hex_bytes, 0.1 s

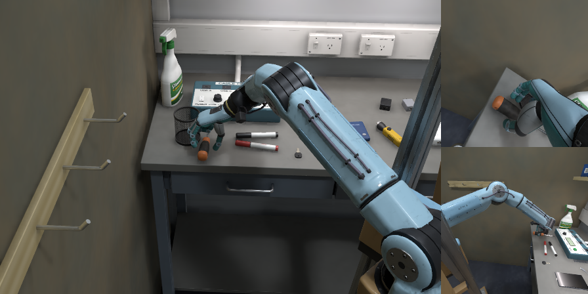R -48 1028 1341, -16 99 -5, -98 -16 12, 47, tips 15 16 124, 24 78 125, 6 78 125, -10 40 66, -21 39 60. Camera 1064, 0 61 79, 100 0 0

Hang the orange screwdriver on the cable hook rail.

7FE7FC824800800800826800800800800800800800800800800800800800800800
